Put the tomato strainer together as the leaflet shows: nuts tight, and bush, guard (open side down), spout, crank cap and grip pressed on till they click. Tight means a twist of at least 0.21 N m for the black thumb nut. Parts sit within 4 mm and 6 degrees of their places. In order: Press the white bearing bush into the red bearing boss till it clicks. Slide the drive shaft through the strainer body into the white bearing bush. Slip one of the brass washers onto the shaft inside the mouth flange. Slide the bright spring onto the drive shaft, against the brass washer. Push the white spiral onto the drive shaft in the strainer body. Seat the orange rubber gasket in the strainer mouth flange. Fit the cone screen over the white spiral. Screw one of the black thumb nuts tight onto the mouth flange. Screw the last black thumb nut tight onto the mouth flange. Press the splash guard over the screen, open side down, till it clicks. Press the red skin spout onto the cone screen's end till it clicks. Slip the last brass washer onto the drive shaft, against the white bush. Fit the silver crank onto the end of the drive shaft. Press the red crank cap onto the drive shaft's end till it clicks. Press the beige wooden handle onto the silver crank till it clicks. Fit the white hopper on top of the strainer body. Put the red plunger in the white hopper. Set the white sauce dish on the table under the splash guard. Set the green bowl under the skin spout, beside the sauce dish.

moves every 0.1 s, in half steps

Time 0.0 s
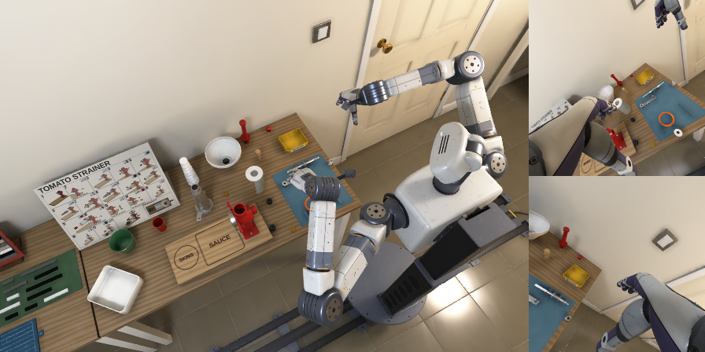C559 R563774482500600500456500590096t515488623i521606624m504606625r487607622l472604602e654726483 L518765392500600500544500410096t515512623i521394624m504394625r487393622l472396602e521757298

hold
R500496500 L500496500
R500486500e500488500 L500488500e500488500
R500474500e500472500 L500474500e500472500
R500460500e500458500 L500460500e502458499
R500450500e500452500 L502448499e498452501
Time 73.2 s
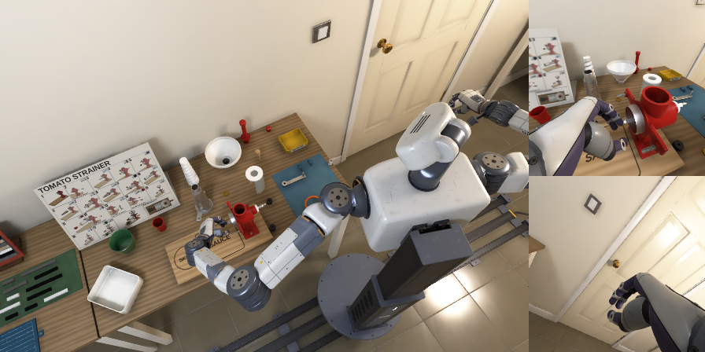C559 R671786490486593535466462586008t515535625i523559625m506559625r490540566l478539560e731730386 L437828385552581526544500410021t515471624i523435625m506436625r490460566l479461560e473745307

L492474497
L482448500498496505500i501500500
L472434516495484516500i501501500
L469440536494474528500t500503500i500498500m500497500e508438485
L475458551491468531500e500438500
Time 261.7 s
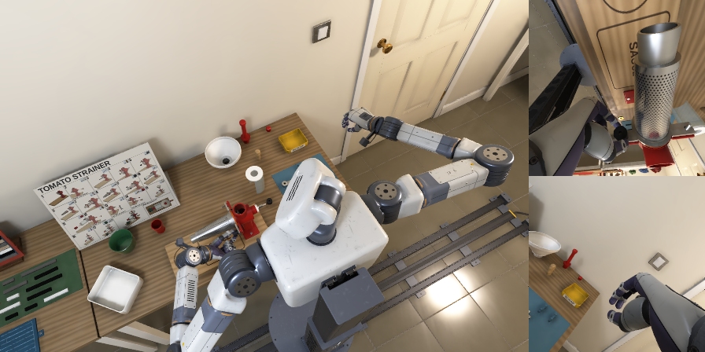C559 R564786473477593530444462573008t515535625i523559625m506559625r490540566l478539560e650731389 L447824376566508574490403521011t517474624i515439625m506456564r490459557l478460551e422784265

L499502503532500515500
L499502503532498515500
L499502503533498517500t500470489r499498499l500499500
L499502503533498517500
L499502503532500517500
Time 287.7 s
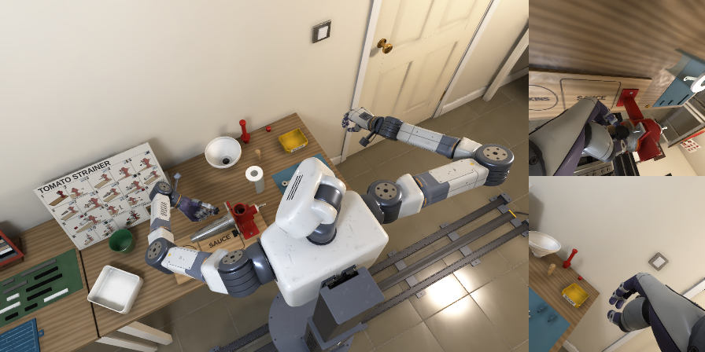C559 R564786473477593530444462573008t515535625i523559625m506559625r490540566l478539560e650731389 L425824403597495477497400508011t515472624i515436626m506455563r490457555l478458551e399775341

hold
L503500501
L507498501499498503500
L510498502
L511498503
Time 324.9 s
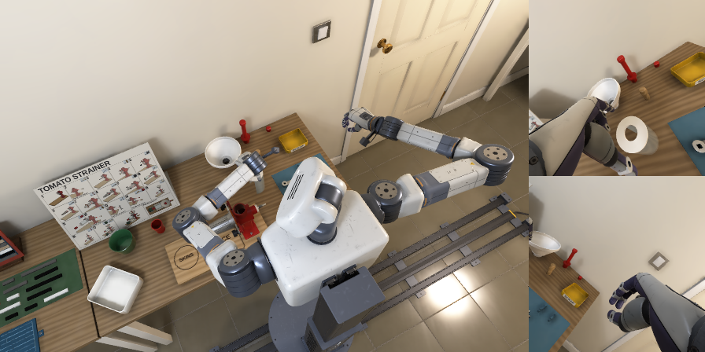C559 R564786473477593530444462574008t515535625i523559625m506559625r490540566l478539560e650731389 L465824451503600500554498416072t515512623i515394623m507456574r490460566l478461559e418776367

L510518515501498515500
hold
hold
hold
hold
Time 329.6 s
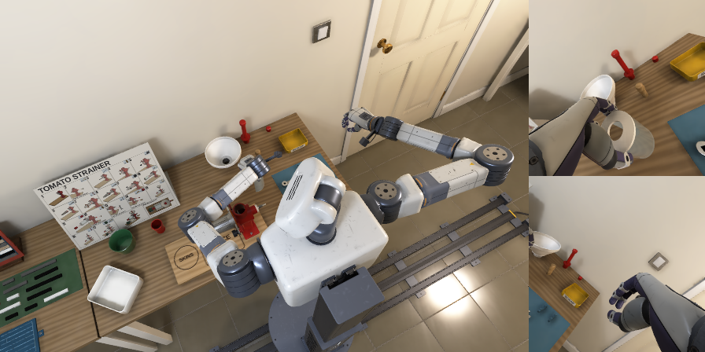C559 R564786473477593530444462573008t515535625i523559625m506559625r490540566l478539560e650731389 L464830452503600500554498416069t515495625i524411625m506411625r490460560l479460554e422779368

L439404473498474456500
L413406462497466441500r500499498l500499498
L399418453497464434500
L387430446501464432500
L378436439507464431500m500516498r500499499l500500499e423486369
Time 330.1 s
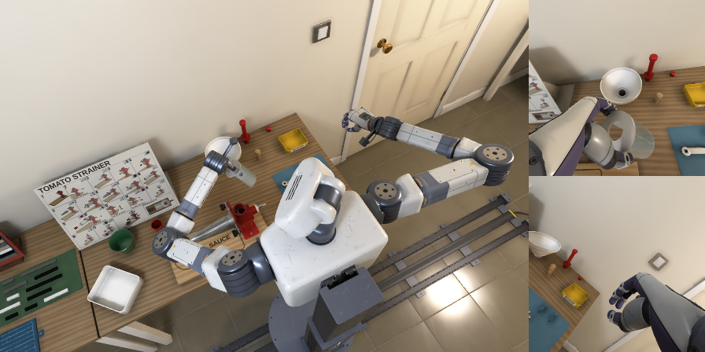C559 R564786473477593530444462573008t515535625i523559625m506559625r490540566l478539560e650730389 L443809442551586507566466434069t515495625i524411625m506411625r490459557l478459552e404775350

L370442436513466435500
L366448436519470441500
L364456437524474447500r499499499
L363464440530478453500
L366472441535480459500
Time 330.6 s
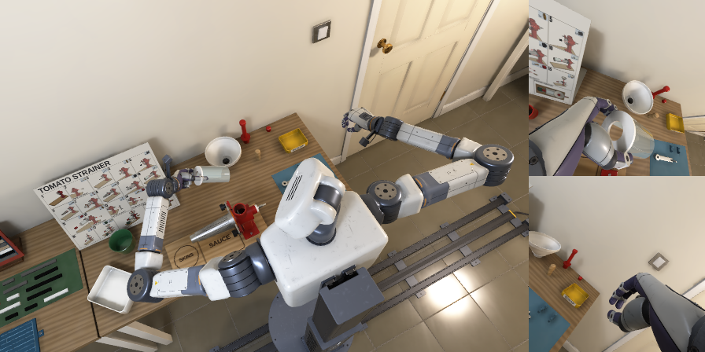C559 R564786473477593530444462573008t515535625i523559625m506559625r490540566l478539560e650731389 L412797428579550535560448439069t515495625i524411625m506411625r490458556l478459551e392770316

L367480438537484467500
L376490434538486474500
L383498430538490478500
L397510423536494482500
L408522413537496485500
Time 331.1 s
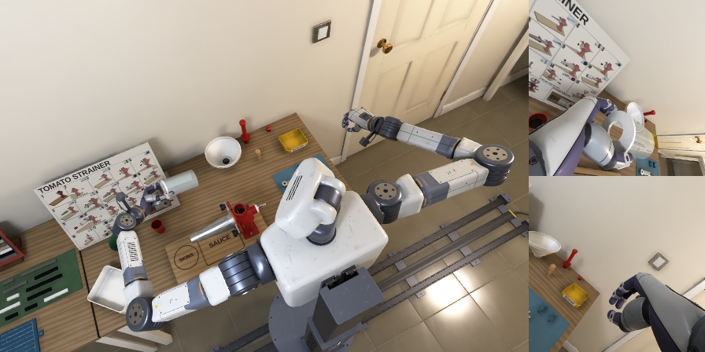C559 R564786473477593530444462573008t515535625i523559625m506559625r490540566l478539560e650731389 L382795412582520553556456430069t515495625i524411625m506411625r489457556l478459551e394771296

L421542399538500491500
L432558386538502496500
L452570381536508500500
L471578378533510503500
L488584380530514507500
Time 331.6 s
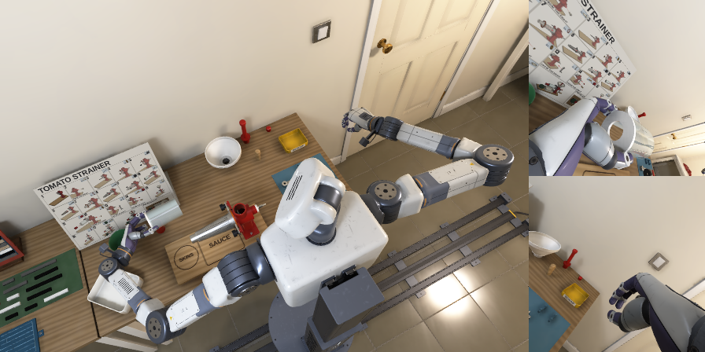C559 R564786473477593530444462573008t515535625i523559625m506559625r490540566l478539560e650731389 L369809383584502554553479418069t515495625i525411625m506411625r489457556l478459551e405785291

L497588380530514509500
L509584387526514511500
L520574404521514510500
L533556438515512508500
L539536471509510504500i497517499m501516498r500499500
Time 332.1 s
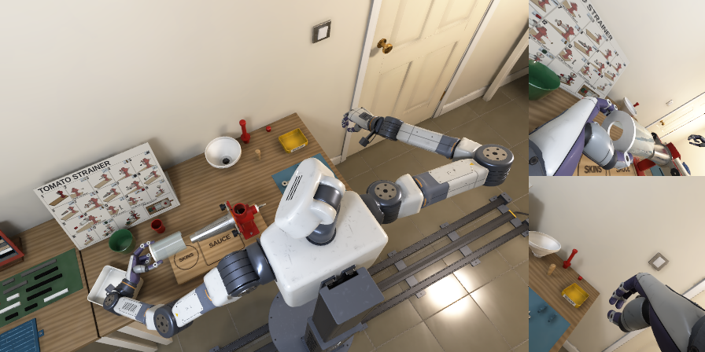C559 R564786473477593530444462573008t515535625i523559625m506559625r490540566l478539560e650731389 L372827360589500547547499412069t515495625i525411625m506411625r489457556l478459551e408790296

L530518493504506503500
Le499498498
hold
L498500501500502500500
L501500502
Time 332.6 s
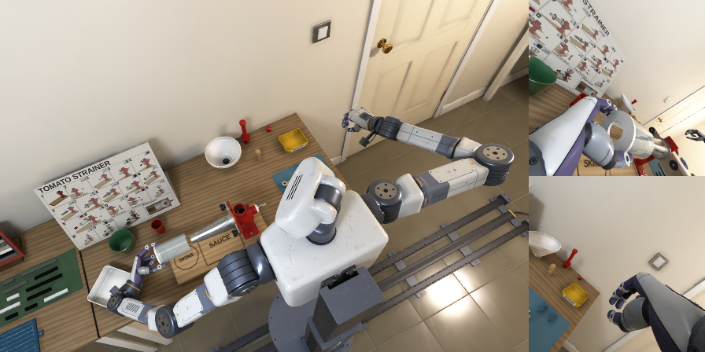C559 R564786473477593530444462573008t515535625i523559625m506559625r490540566l478539560e650730389 L375828359589500545545500411069t515495625i524411625m506411625r490457556l478459551e409791295

hold
L508500503499500498500
L517498507500498496500
L534498514502498495500
L549498522
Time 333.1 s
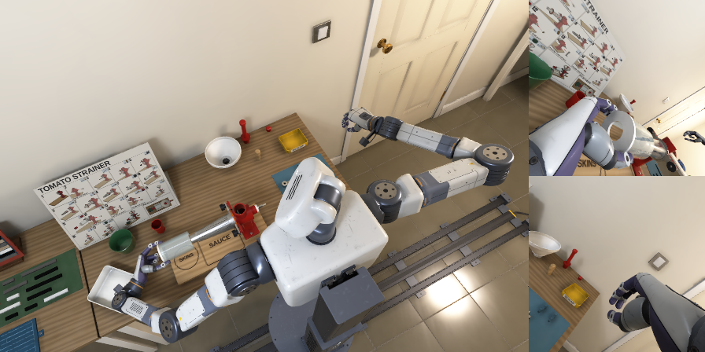C559 R564786473477593530444462573008t515535625i523559625m506559625r490540566l478539560e650730389 L379828361589498545545499411069t515495625i524411625m506411625r490457556l478459551e412792292

L562498529
L569500534
L572502535
L570502536e536514470
L561500531
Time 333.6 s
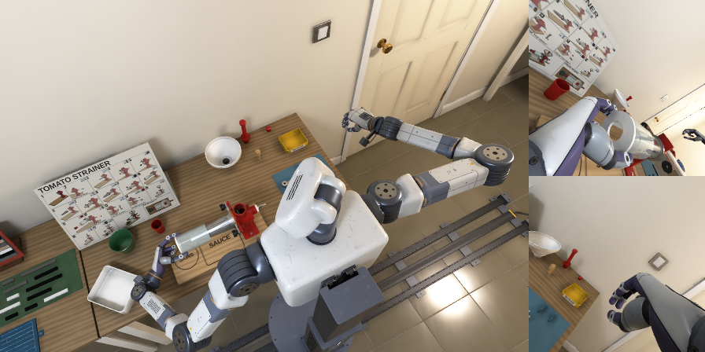C559 R564786473477593530444462573008t515535625i523559625m506559625r490540566l478539560e650730389 L396828370589497545545499411069t515495625i524411625m506411625r490457556l478459551e422797283

L549500524
L535500516
L523502510
L512502505
hold
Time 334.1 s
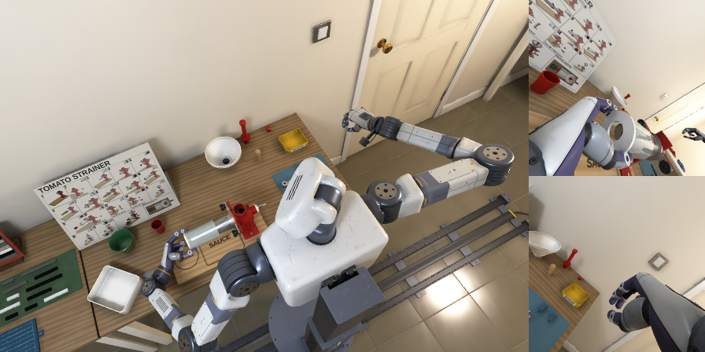C559 R564786473477593530444462573008t515535625i523559625m506559625r490540566l478539560e650730389 L403828373589497545545499411069t515495625i524411625m506411625r490457556l478459551e427799281

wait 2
L501498502499500498500
L504498503
L508498503499500498500
L509500504
L509500504
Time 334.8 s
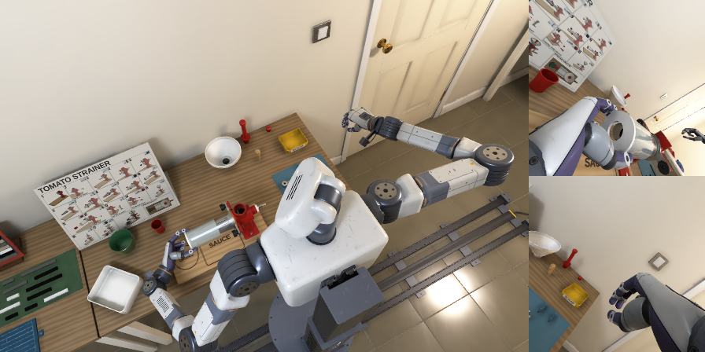C559 R564786473477593530444462573008t515535625i523559625m506559625r490540566l478539560e650730389 L404828373589497545545498411069t515495625i524411625m506411625r490457556l478459551e427799280

L508500503
L508498503
L506498503
L506500503
L509502504
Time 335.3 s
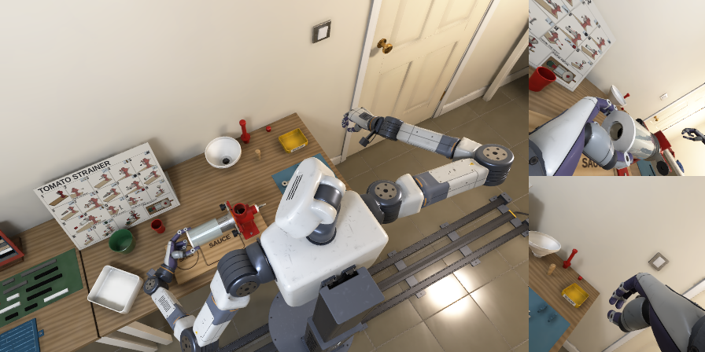C559 R564786473477593530444462573008t515535625i523559625m506559625r490540566l478539560e650730389 L406828374589497545545498411069t515495625i524411625m506411625r490457556l478459551e428799280

L512500505
L512500505
L512500505
L510500506
L510500506
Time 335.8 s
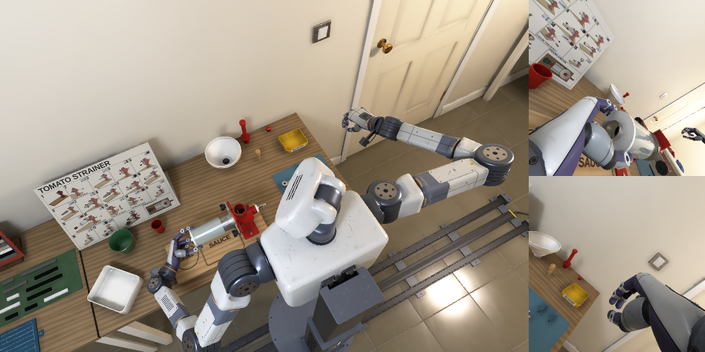C559 R564786473477593530444462573008t515535625i523559625m506559625r490540566l478539560e650730389 L409828376589497545545498411069t515495625i524411625m506411625r490457556l478459551e430800279

L511500508
L512500505
L512498505
hold
hold
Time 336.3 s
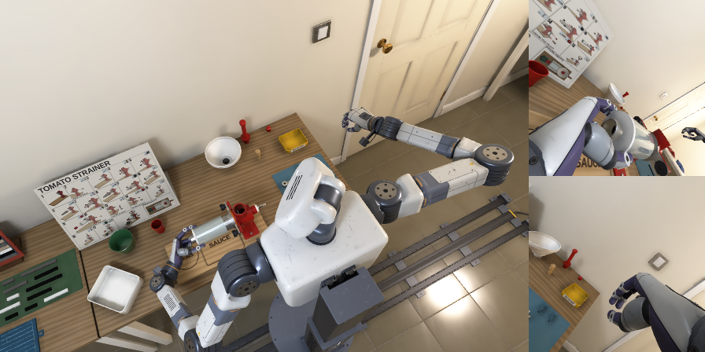C559 R564786473477593530444462573008t515535625i523559625m506559625r490540566l478539560e650730389 L411828377589497545545498411069t515495625i524411625m506411625r490457556l478459551e431800279

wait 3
L503500501t501484500i499508501m500508500
Lt501500500i500501500m500501500
Lt500502500i500498500m500498500
Lt500504500i500496500m500496500
Lt500509500i500490500m500490500r500501502l500500501
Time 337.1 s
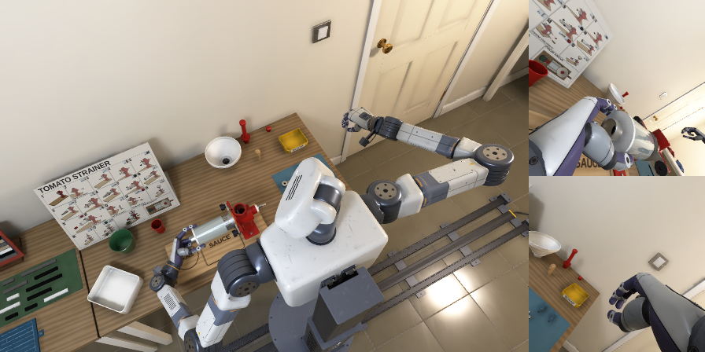C559 R564786473477593530444462573008t515535625i523559625m506559625r490540566l478539560e650730389 L411828377589497545545498411075t515499624i524408625m506408625r490457556l478459551e431800279

L500500500t500516498i500487499m500484500r500502505l500501504
Lt500512498i500491499m500488500r500501504l500501503
Lt500505499i500496500r501503504l501502505
Li500498500m500499500r500502504l501500503
hold
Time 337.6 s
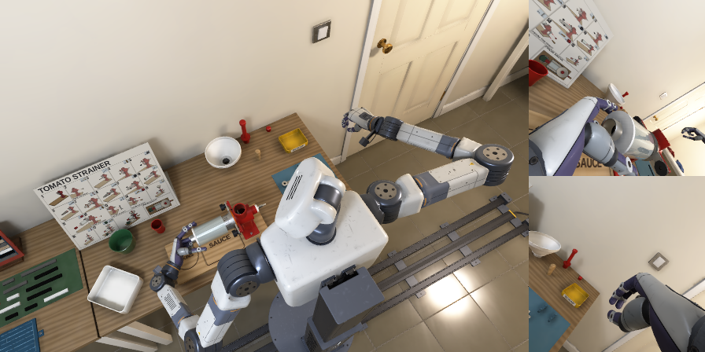C559 R564786473477593530444462573008t515535625i523559625m506559625r490540566l478539560e650730389 L411828377589497545545498411096t515512623i524395624m506393625r490460562l478460557e431800279

Lr500500502l500500502
Lr500500502
L486500494
L461500482r500499501l501500501
L429500476497502511500t500497501i500502500m500502500l501501501e455478510
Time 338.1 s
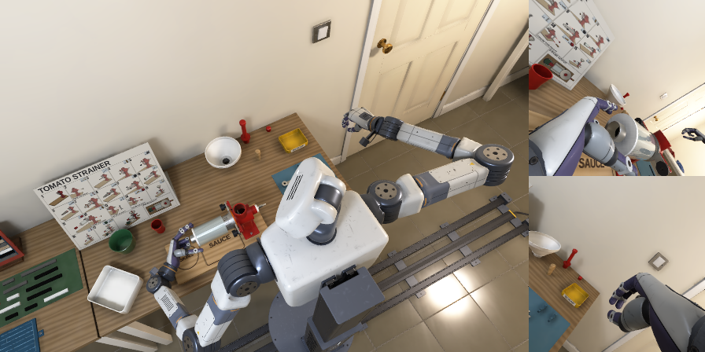C559 R564786473477593530444462573008t515535625i523559625m506559625r490540566l478539560e650730389 L406828375589497545545498411096t515512623i524395624m506393625r490460565l479460559e429800280

L408500478491504530500t500487503i499506502m500507501r500499499l501500499e431464515
L402498492484508551500t500495501i500504501m500505500r500500501l500500501e422454515
L415498510479508565500t500498501i500504501m500502500r500500501e429450512
L429498532475508569500t500493501i500507501m500504500r500500499l500500499e434448512
L430500552470506569500t500498500i500498499r499500500l500501500
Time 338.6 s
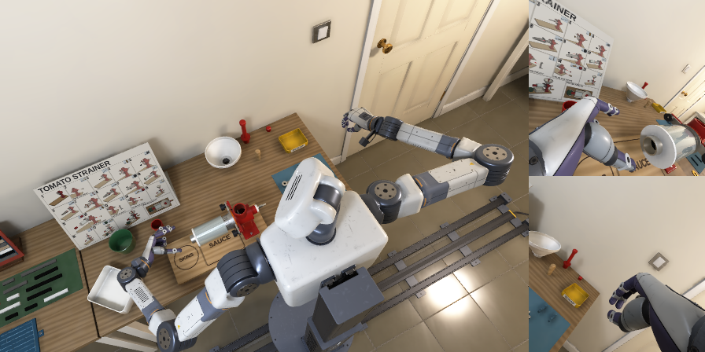C559 R564786473477593530444462573008t515535625i523559625m506559625r490540566l478539560e650730389 L385830377582544536539504408082t515501626i523407628m506401626r490460565l479461559e413789283

L424504566468506568500t500498499i500501498m500504500r500500501
L419508573467506571500t500501499m500504500r500500501l500500501
L423512573470508572500t500498500i500503498m500504500
L436516567474510572500t500496500i500500499m500504500
L447518559477514573500i500502500m500504500
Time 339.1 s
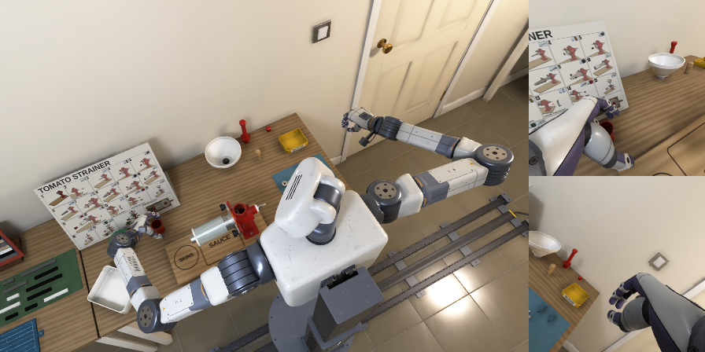C559 R564786473477593530444462574008t515535625i523559625m506559625r490540566l478539560e650730389 L366834393543589515531501405076t515499625i523408626m506407626r490460566l478461560e399779296

L455520552479516572500t500499500i500499500m500500499
L461526547482516566500t500493500i500505500m500504499r500500499l501500499
L473542539486514552500t500501500i500499500m500501500r500500499l501500500
L483540524491508534500t500492500i500504500m500505500r500500499l500500499
L495526512495504516500t500502500i500499500m500500501r500500501l500500501
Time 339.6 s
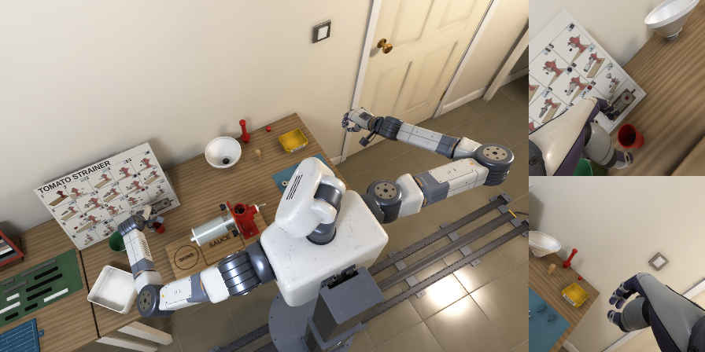C559 R564786473477593530444462574008t515535625i523559625m506559625r490540566l478539560e650730389 L356842401501600500520500402067t515493625i523411626m506411625r490460565l479461559e397779306

Lm500499500
hold
hold
L502520499l500500499
L502538499
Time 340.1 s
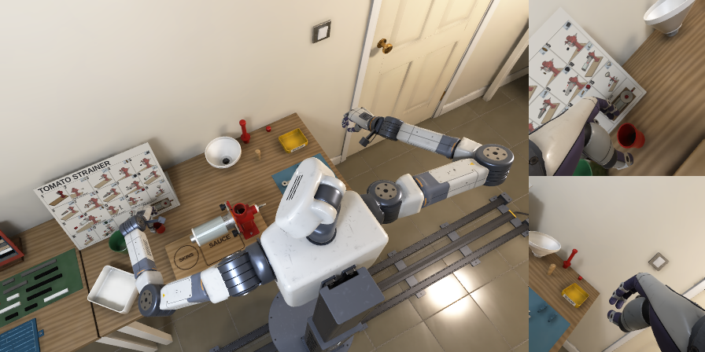C559 R564786473477593530444462573008t515535625i523559625m506559625r490540566l478539560e650730389 L357845401500600500519500402072t515496625i523410626m506409625r490460566l479461560e398780307

L503550501
L499544503
L499536503
L498526501
L498516501
